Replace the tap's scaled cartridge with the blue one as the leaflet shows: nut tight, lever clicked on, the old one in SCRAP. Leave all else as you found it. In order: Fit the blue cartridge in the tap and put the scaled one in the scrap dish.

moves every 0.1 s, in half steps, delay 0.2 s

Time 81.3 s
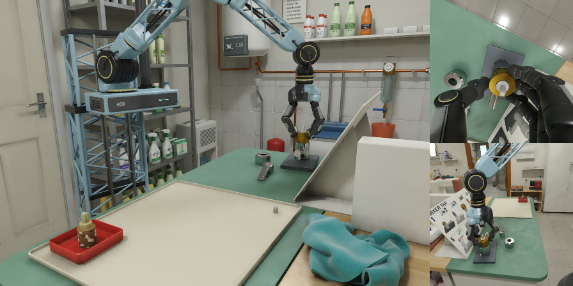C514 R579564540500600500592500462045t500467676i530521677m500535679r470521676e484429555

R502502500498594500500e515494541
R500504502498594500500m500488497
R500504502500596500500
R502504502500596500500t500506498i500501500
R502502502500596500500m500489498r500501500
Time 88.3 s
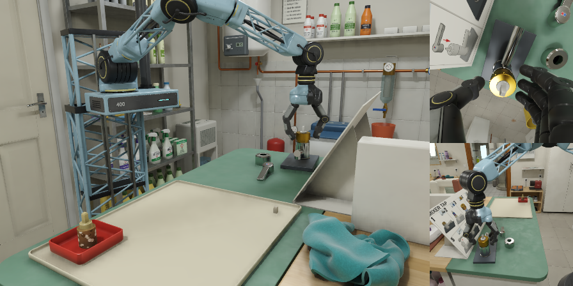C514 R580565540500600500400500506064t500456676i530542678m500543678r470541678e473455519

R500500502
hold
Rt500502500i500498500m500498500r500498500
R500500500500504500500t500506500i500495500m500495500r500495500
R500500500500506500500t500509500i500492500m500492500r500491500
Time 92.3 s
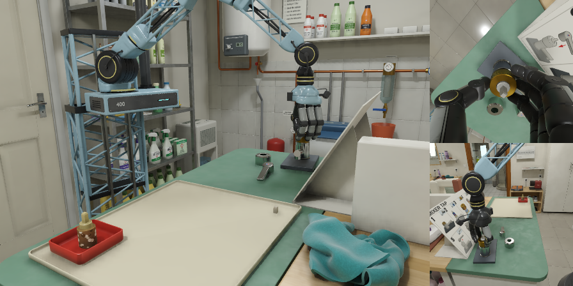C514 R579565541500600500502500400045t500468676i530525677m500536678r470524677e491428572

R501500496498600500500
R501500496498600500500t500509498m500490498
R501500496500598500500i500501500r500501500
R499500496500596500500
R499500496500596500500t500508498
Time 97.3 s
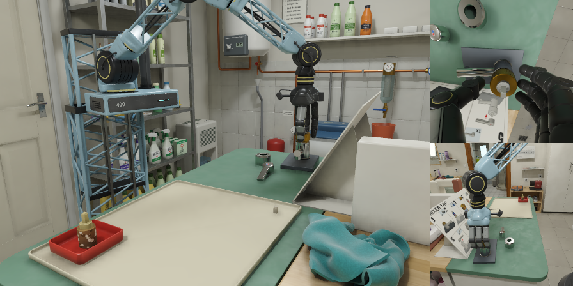C514 R579565539500600499527501596062t500456676i530541678m500542678r470541678e480436541

R502500498500408500500
R504500503500408500500
R504500503500408500500
R502500502500408500500
R502500502500408500500e485546447
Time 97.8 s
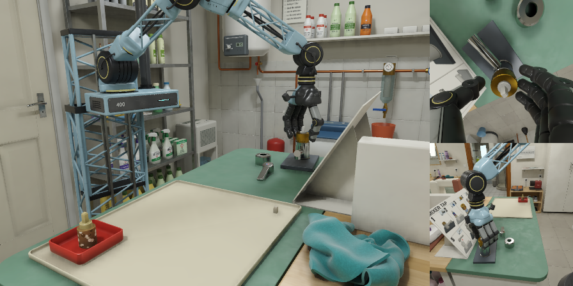C514 R580565540500600500444500583062t500456676i530541678m500542678r470541678e478442532

R501502504500410500500e478576423
R500504500500412500500e475596419
R500500500500430500500e480586438
R500498502500464500500e489548470
Re497514491
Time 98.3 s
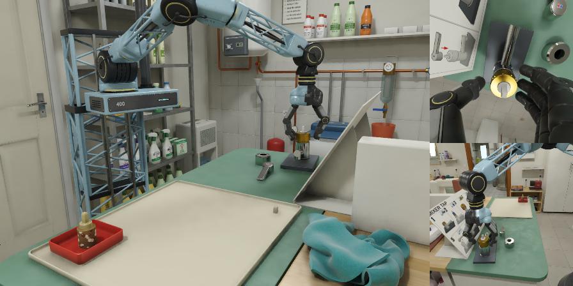C514 R580565540500600499401500514062t500456676i530541678m500542678r470542678e473460516

hold
hold
R500502500500504500500t500503500i500497500m500496500r500497500
R500500500500506500500t500507500i500493500m500493500r500493500
R500500500500506500500t500510500i500490500m500490500r500490500
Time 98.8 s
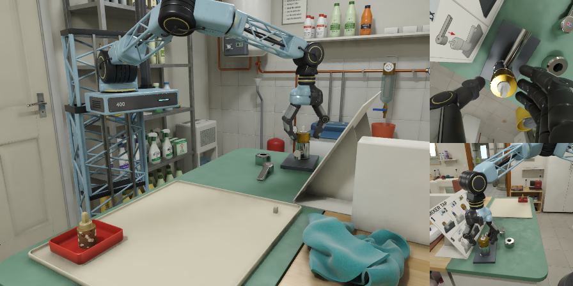C514 R580565540500600499400500505062t500456676i530541678m500542678r470541678e472462515

R500500500500506500500t500512500i500489500m500499500r500489500
R500500500500508500500t500512500i500489500r500489500
R500500500500508500500t500512500i500489500m500501499r500489500
R500500500500508500500t500504499i500499500m500495499r500499500
R498500500500512500500t500512495i500497498m500488498r500497498
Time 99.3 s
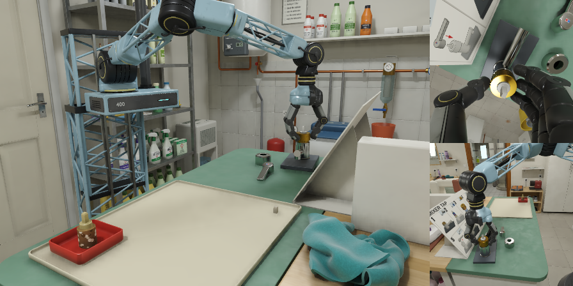C514 R580565540500600499401500511047t500469676i530527678m500539679r470527678e473462515

R496500497500540500500t500521491i500493497m500483497r500493497
R496500497500570500500t500525490i500490496m500482496r500491496
R496498497500584500500t500526490i500491497m500479495r500490497e500476512
R494498499500588498500e500476512
R494498499500588498500i500495499m500478495r500493499e500474514
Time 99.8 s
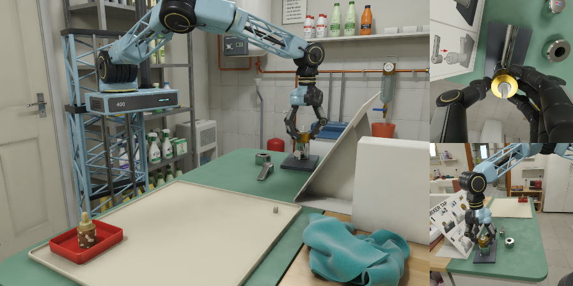C514 R580565540500600499412500547043t500472675i530519676m500538678r470521676e473458517

R496498499500588500500e503472519
R496498501500588500500e510454536
R496498501500588500500e513446545
R498498502498588500500e510458538
R498498502498588500500e507470530
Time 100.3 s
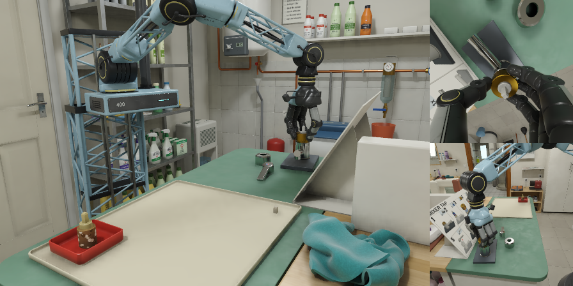C514 R579565539500600500474500597043t500472675i530519676m500538678r470520676e475448524

R498498502500590500500
R497498504500590500500
R499498504498590500500
R499496504498592500500
R501496504498592500500e511476532
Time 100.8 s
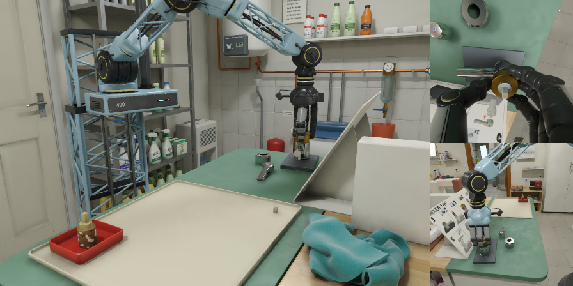C514 R578566539500600500554500584043t500472675i530519676m500538678r470520676e477441532

R503498505500592500500
R504498503500592500500
R504498503498594500500
R504498503498594500500
R506498501500596500500
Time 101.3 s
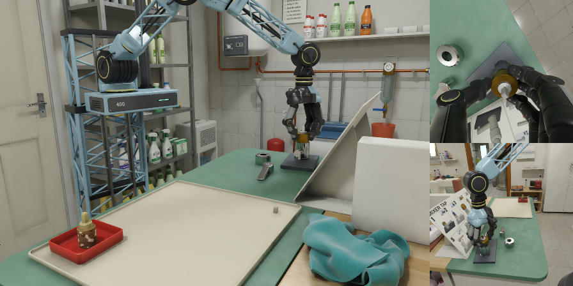C514 R578566540500600500599500514043t500472675i530518676m500538678r470520676e480434542

R506498501500596500500
R506498501498596500500e514488537
R506498499498596500500e514490537
R507498497500594500500
R505498497500594500500
